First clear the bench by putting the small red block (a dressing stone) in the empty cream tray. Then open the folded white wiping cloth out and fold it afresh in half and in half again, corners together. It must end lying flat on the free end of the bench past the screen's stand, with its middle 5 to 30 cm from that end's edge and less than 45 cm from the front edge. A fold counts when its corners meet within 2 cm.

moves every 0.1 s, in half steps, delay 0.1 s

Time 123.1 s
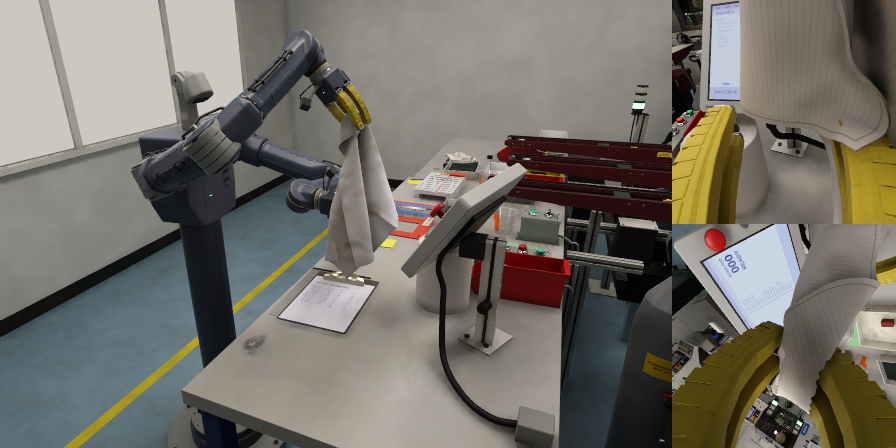C522 R516555547562577482467546582001e430556505 L525613551589503455455500411080e499625658

L495492502
hold
L500500500
hold
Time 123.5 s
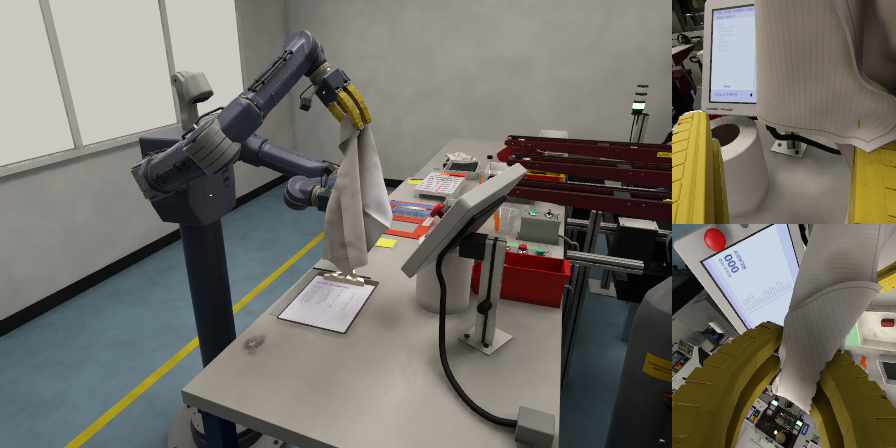C522 R516555547562577482467546582001e430556505 L523611551589503455455500410110e499625657

hold
hold
hold
hold
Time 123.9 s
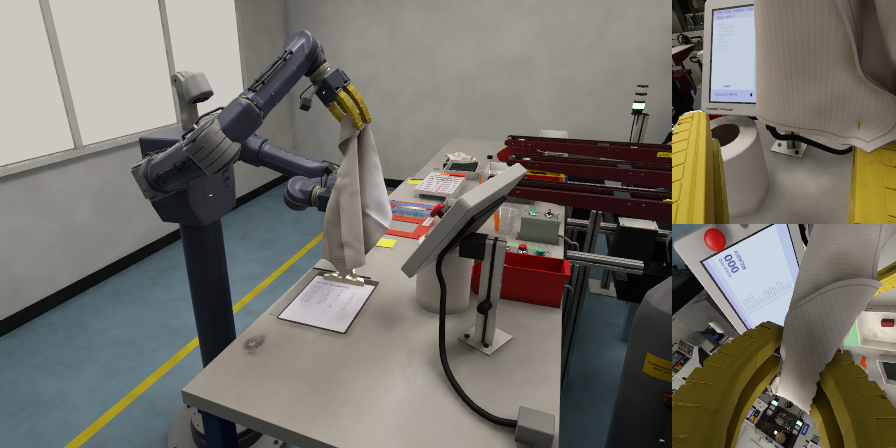C522 R516555547562577482467546582001e430556505 L523611551589503455455500410110e499625657

hold
hold
hold
hold
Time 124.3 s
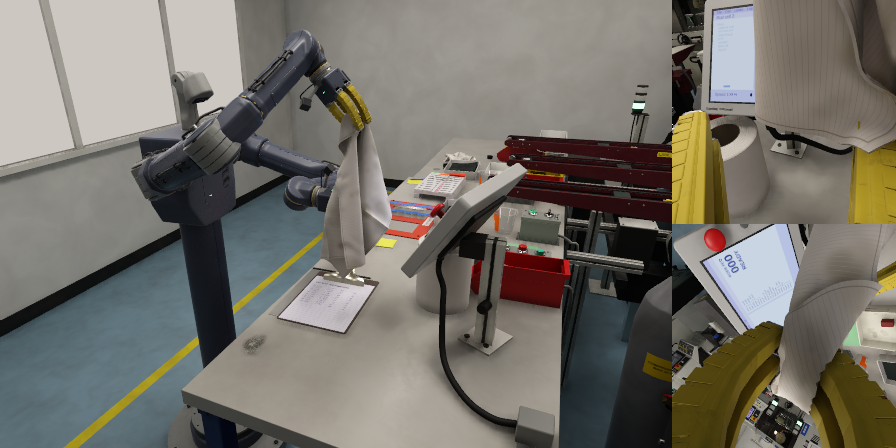C522 R516555547562577482467546582001e430556505 L523611551589503455455500410110e499625657

hold
R500500500501500498500
hold
hold
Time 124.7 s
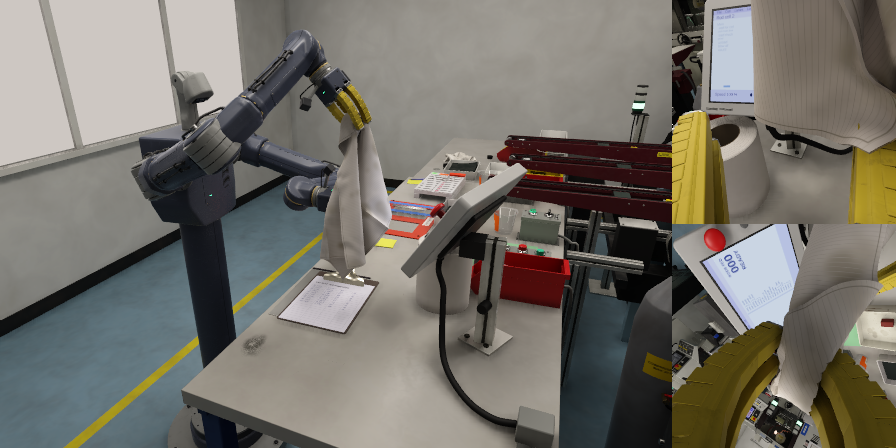C522 R516555547562577483467546583001e430556505 L523611551589503455455500410110e499625657

hold
hold
hold
hold
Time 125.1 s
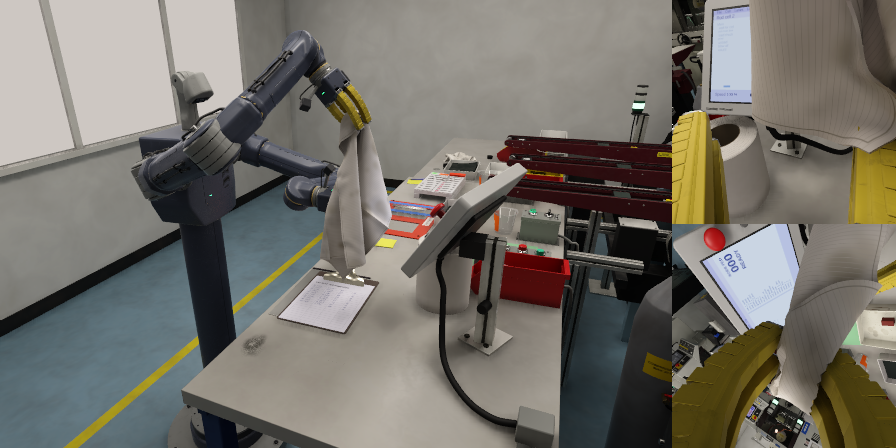C522 R516555547562576483467546583001e430556505 L523611551589503455455500410110e499625657

hold
hold
hold
hold
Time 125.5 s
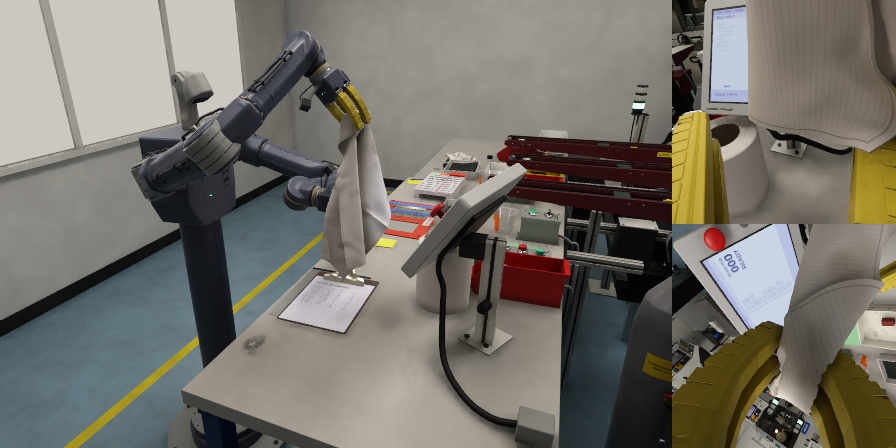C522 R516555547562576483467546583001e430556505 L523611551589503455455500410110e499625657

hold
hold
hold
hold
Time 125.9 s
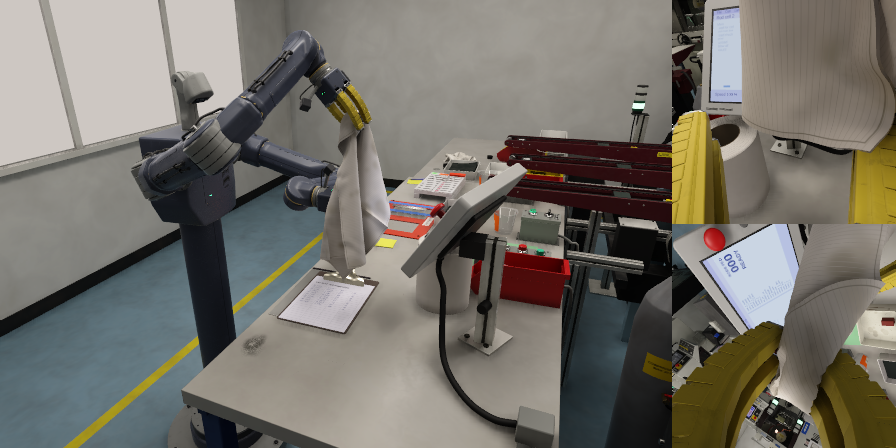C522 R516555547562576483467546583001e430556505 L523611551589503455455500410110e499625657

hold
hold
hold
hold
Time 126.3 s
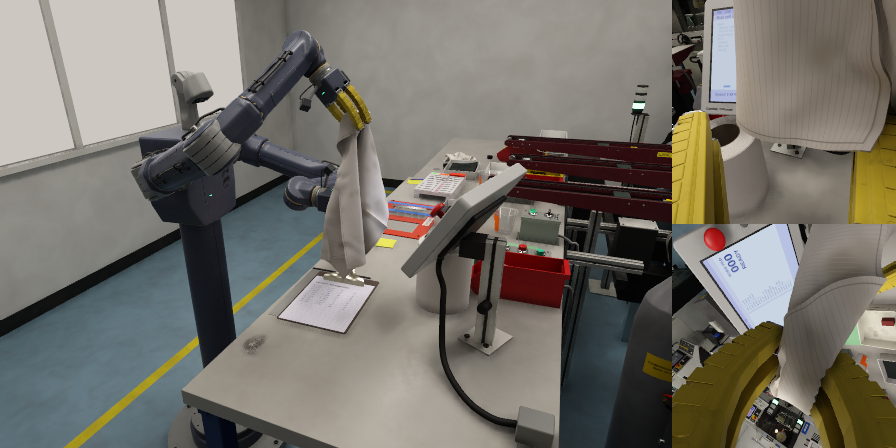C522 R516555547562576483467546583001e430556505 L523611551589503455455500410110e499625657

hold
hold
hold
hold
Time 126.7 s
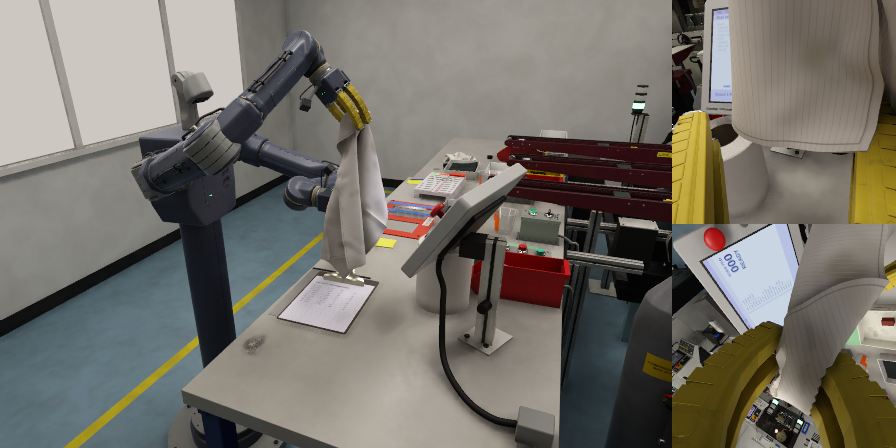C522 R516555547562576483467546583001e430556505 L523611551589503455455500410110e499625657

hold
hold
hold
hold
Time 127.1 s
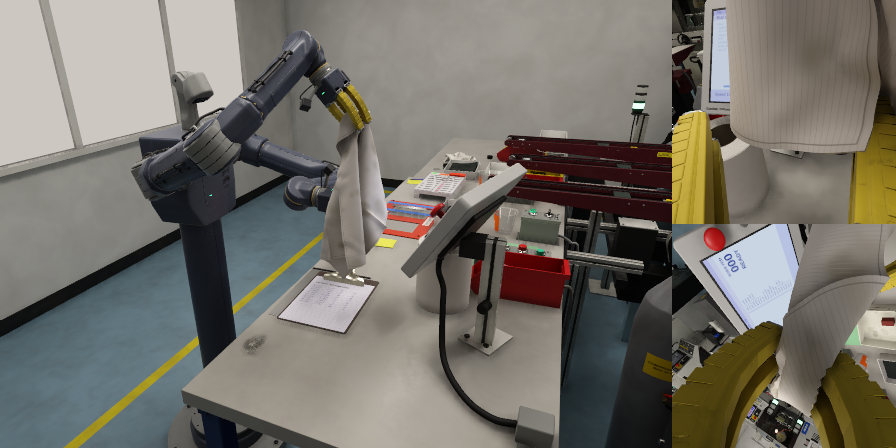C522 R516555547562576483467546583001e430556505 L523611551589503455455500410110e499625657

hold
hold
hold
hold
